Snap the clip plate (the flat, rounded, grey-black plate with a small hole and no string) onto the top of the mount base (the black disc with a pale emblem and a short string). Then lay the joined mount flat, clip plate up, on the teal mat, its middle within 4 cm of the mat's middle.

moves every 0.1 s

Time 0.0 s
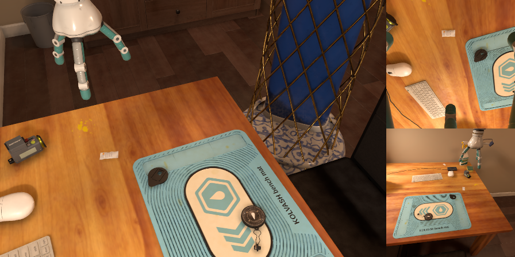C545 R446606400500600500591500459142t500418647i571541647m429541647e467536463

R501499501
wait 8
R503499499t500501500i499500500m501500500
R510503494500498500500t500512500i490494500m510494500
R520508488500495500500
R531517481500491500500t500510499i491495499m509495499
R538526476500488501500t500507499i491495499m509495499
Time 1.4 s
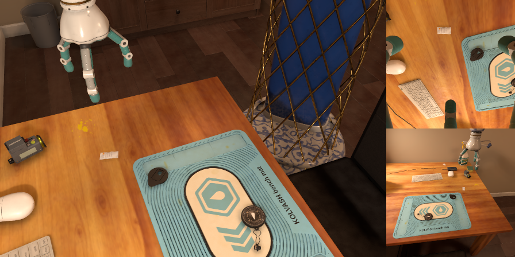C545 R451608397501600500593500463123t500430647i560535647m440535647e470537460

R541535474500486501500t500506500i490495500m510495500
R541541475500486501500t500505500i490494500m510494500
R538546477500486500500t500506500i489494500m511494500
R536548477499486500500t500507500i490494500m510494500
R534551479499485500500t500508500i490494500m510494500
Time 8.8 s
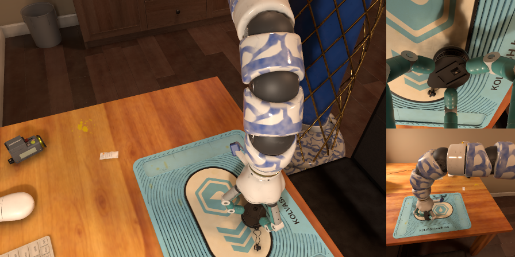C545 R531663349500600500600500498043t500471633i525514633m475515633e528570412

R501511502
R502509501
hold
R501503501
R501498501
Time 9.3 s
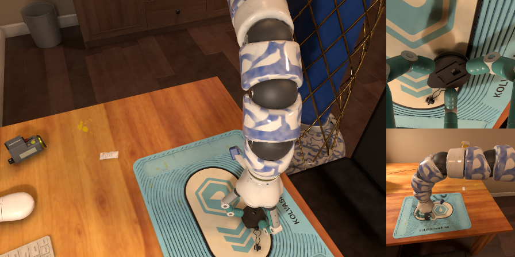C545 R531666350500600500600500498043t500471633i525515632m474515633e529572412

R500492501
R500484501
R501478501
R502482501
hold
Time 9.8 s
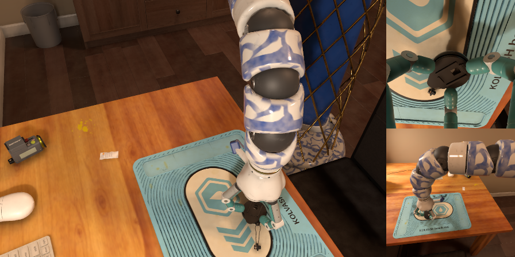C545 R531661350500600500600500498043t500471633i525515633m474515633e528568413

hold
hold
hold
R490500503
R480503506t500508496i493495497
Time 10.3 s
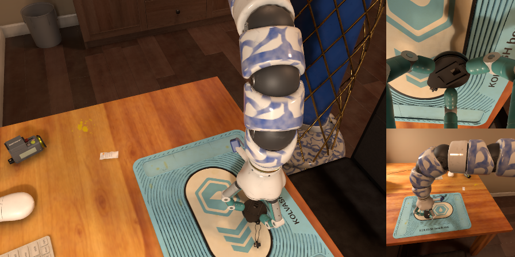C545 R531660350500600500600500498043t500471633i525515633m474515633e527568413

R471508508
R471512508
R478512506
R487510504
R494506502
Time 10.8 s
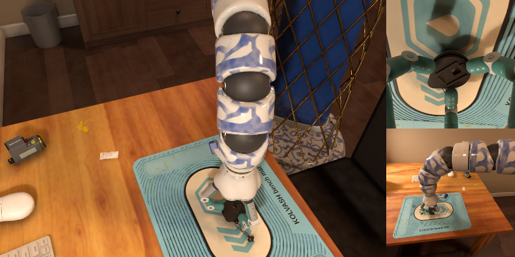C545 R521664352500600500600500498043t500471633i525515633m475516633e520570415

hold
hold
hold
hold
Rt500507497i493496497m507494497
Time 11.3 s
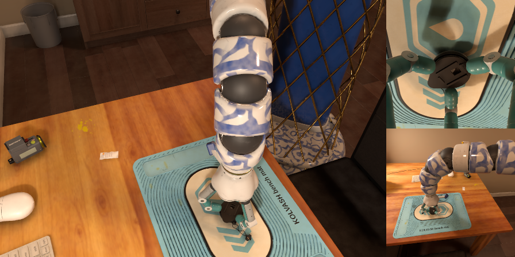C545 R520666353500600500600500498043t500471633i525515633m475516633e520570415

Rt500503499i497498499m503497499
Rt500499500i501500500m499500500
Rt500497500i503501500m498501500
Rt500495501i505502502m496503503
Rt500493506i511506511m489506512
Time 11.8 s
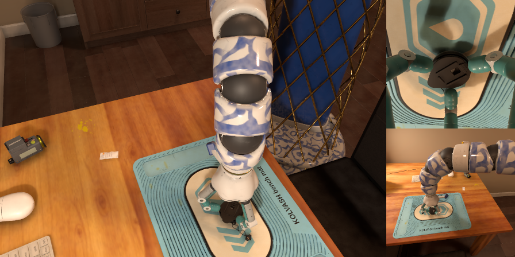C545 R520666353500600500600500498050t500468634i528516634m472517635e520570415

Rt500482513i514509513m489506511
Ri512507510m489506509
hold
Rt500497502m496502502
Rt500496500i504502501
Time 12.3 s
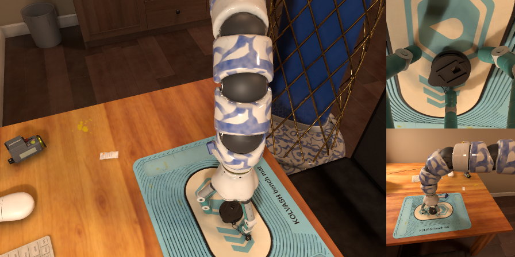C545 R519665353500600500600500498078t500451647i540523646m460524646e520570415

Rt500491500i503501501
Rt500501500
R501497501t500503500
R502490501i504502501
R501478500i504502500m497501500
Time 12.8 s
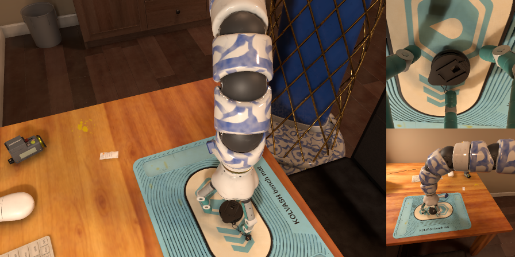C545 R520664353500600500600500498082t500451647i542524647m458524647e520569415

R501464500i501501500m499500500
R501454500
R502448501
R502453501i499499500
R502462501
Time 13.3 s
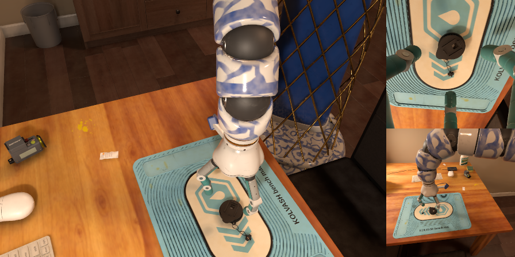C545 R520645352499600499600501498082t500451647i543525647m457525647e518558417

R502476502
hold
R501494500
hold
hold
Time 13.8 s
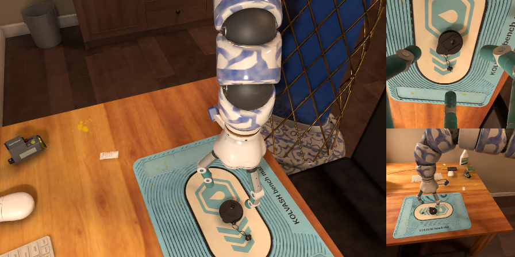C545 R520641353500600500600500498082t500451647i542524647m457525647e518556418

hold
hold
hold
hold
hold
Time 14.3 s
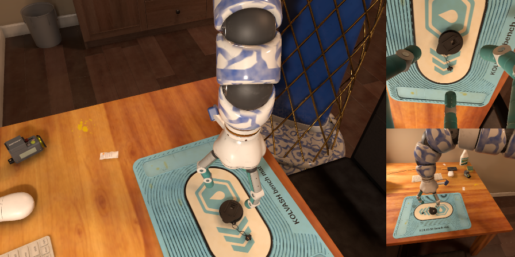C545 R520641353500600500600500498082t500451647i542524647m457525647e518556418

R501499501
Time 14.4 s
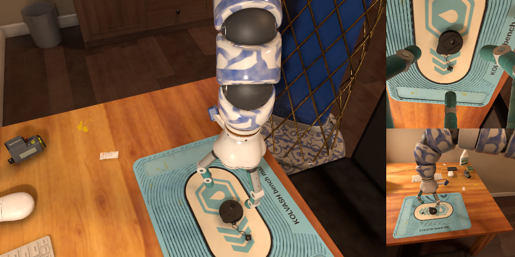C545 R520641353500600500600500498082t500451647i542524647m457525647e518556418

hold
hold
hold
R501499500
done
